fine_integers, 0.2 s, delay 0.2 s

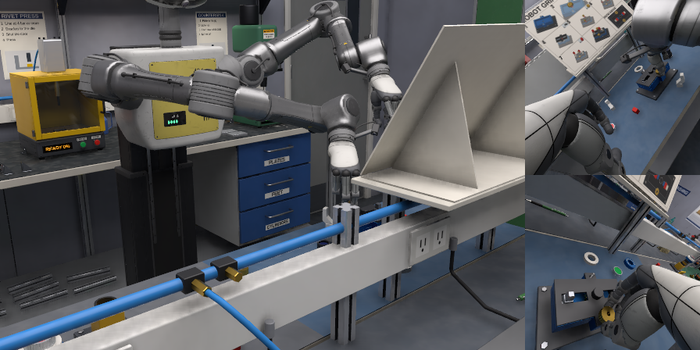R 628 141 82, 0 0 -100, 73 -69 0, 9, tips 16 36 133, 25 69 136, 6 54 131, -11 46 60. L 500 417 214, 0 0 -100, -94 34 0, 12, tips 16 -31 122, 18 -71 123, 7 -47 80, -11 -43 71. Camera 1452 -762 501, -76 59 -27, 62 79 -2
62816,14115,8237,28821,12434,-56,875,1629,3648,13347,2507,6921,13554,587,5365,13064,-1067,4606,6011,49967,41691,21444,-17968,25730,-17,1202,1642,-3091,12244,1772,-7142,12347,659,-4683,8010,-1074,-4311,7085

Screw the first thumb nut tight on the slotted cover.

63328,14407,8416,28796,12443,-42,1123,1629,3545,13348,2514,7027,13556,589,5567,13162,-1068,4609,6004,50114,41857,21294,-17985,25744,-23,1192,1649,-3055,12230,1751,-7132,12348,623,-4745,8001,-1076,-4312,7044
